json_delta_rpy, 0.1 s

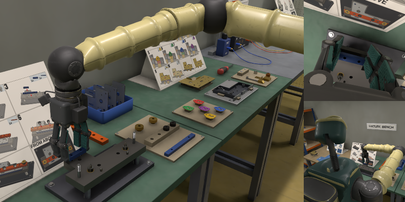R 755 180 95, 0 0 -100, -7 -100 0, 55. Camera 186 718 594, 47 -77 -42, -84 -54 5

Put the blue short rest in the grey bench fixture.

{"arm": {"position": {"x": -0.1, "y": 0.1, "z": -1.7}, "grip": 0.41}}
